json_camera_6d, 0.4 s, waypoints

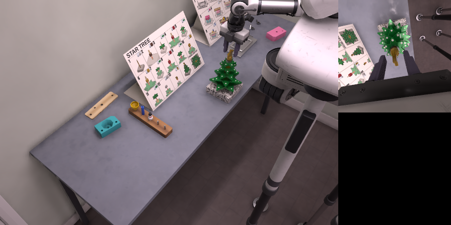R 268 -266 1397, 0 65 76, 77 48 -41, 41. Base. Camera 1948, -1 -64 -77
{"arm": {"position": [0.268, -0.266, 1.397], "rotation": [0.636, -0.582, 0.507, 0.772, 0.482, -0.414], "gripper": 0.041}, "base": [0.000, 0.000, 0.000]}

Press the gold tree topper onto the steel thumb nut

{"arm": {"position": [0.277, -0.282, 1.332], "rotation": [0.633, -0.587, 0.505, 0.774, 0.478, -0.414], "gripper": 0.041}, "base": [0.000, 0.000, 0.000]}
